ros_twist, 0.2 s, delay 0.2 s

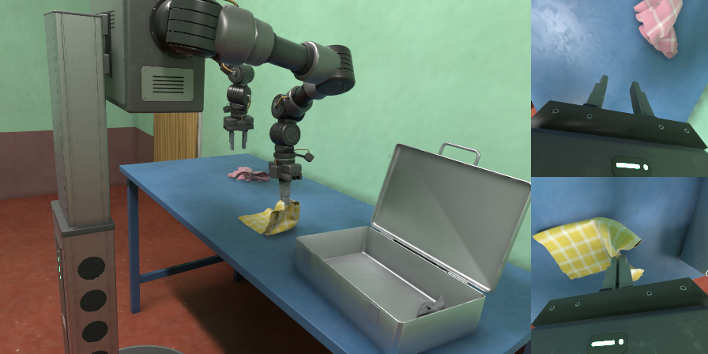R 452 -97 110, 1 -13 -99, 3 -99 13, 2. L 522 335 182, 9 9 -99, 99 -14 7, 40. Base. Camera -268 -1038 541, 54 79 -29, 84 -54 8

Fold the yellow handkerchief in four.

right_twist: {linear: {x: -0.005, y: 0.071, z: 0.002}, angular: {x: -0.13, y: -0.02, z: 0.00}}
right_gripper: {position: 0.000}
left_twist: {linear: {x: 0.000, y: 0.000, z: 0.000}, angular: {x: 0.00, y: 0.00, z: 0.00}}
left_gripper: {position: 0.040}
cmd_vel: {linear: {x: 0.000, y: 0.000}, angular: {z: 0.00}}
